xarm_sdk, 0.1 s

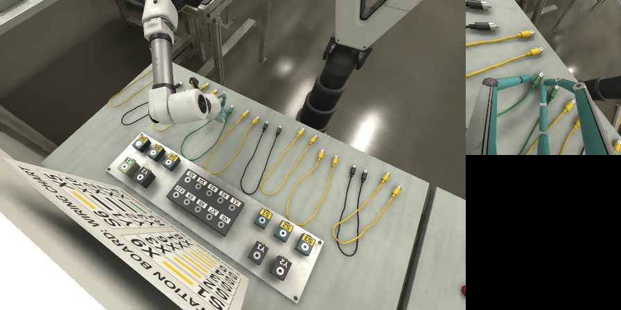R 310 -338 20, -64 -9 -76, -26 96 11, 17, tips 0 -31 200, 6 4 200, -6 3 200. Base. Camera 772 -46 688, -40 -22 -89, -45 89 -2
arm.set_servo_cartesian([310.2, -337.5, 20.4, 171.9, -39.8, -159.8])
arm.set_gripper_position(85)
arm.move_thumb(0.0, -31.4, 199.6)
arm.move_index(6.3, 3.6, 199.7)
arm.move_middle(-5.9, 3.3, 199.7)
base.move(0.0, 0.0, 0.0)

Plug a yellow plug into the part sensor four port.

arm.set_servo_cartesian([310.2, -337.9, 18.5, 171.9, -39.8, -159.8])
arm.set_gripper_position(82)
arm.move_index(5.8, 3.4, 199.6)
arm.move_middle(-5.5, 3.2, 199.6)
base.move(0.0, 0.2, 0.0)
